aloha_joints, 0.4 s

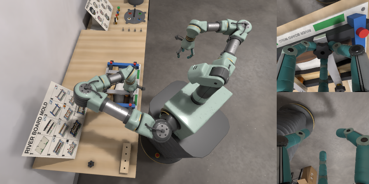R joints 118 76 -108 132 -116 113 -55, 334 -355 170, 0 1 -100, -29 -96 -1, 64, tips 0 -40 147, 35 20 147, -35 20 146. L joints 110 30 -117 127 -108 79 -145, 378 120 95, 0 1 -100, -82 57 1, 27, tips 0 20 145, 17 -13 145, -20 -9 146. Torso joints 380. Base. Camera 6 358 1002, 34 -27 -90, -65 -76 -1
[1.917, 0.521, -2.048, 2.220, -1.893, 1.375, -2.524, 0.19, 0.000, 0.020, 0.145, 0.017, -0.013, 0.145, -0.020, -0.009, 0.146, 2.066, 1.330, -1.893, 2.300, -2.022, 1.964, -0.968, 0.45, 0.000, -0.040, 0.147, 0.035, 0.020, 0.147, -0.035, 0.020, 0.146, 0.380, 0.000, 0.000, 0.000]

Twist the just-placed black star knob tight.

[1.919, 0.523, -2.051, 2.220, -1.888, 1.365, -2.580, 0.09, -0.001, -0.009, 0.127, -0.011, 0.016, 0.119, 0.023, 0.002, 0.116, 2.066, 1.331, -1.893, 2.300, -2.022, 1.964, -0.969, 0.45, 0.000, -0.041, 0.146, 0.035, 0.020, 0.147, -0.035, 0.020, 0.147, 0.380, 0.000, 0.000, 0.000]
